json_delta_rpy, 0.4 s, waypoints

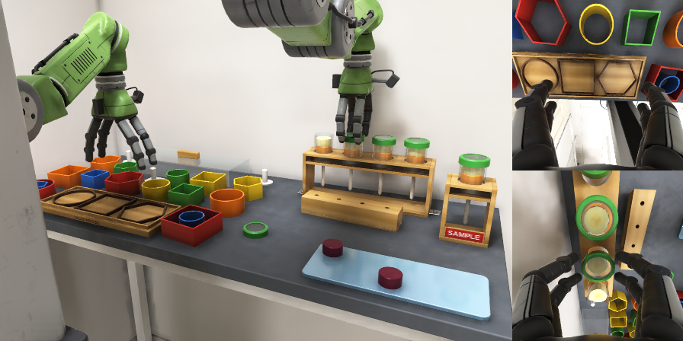R 681 -178 165, 1 0 -100, -100 0 -1, 52, tips 18 -34 146, 18 34 147, -18 34 146, -18 -34 146. L 393 263 138, 0 0 -100, 0 -100 0, 126, tips 18 74 147, 18 -74 147, -18 -74 147, -18 74 147. Base. Camera -251 -391 387, 85 43 -31, 44 -90 -2

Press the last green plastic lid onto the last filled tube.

{"right": {"position": {"x": -13.4, "y": 6.2, "z": 24.9}, "thumb": {"thumb_x": 0.1, "thumb_y": -0.7, "thumb_z": 0.0}, "index": {"index_x": 0.0, "index_y": -0.3, "index_z": 0.1}, "middle": {"middle_x": 0.0, "middle_y": -0.4, "middle_z": 0.0}, "ring": {"ring_x": 0.0, "ring_y": 0.0, "ring_z": 1.0}}, "left": {"position": {"x": 0.0, "y": -0.1, "z": 0.0}}, "base": {"forward": 0.1, "left": 0.0, "turn_left": 0.0}}
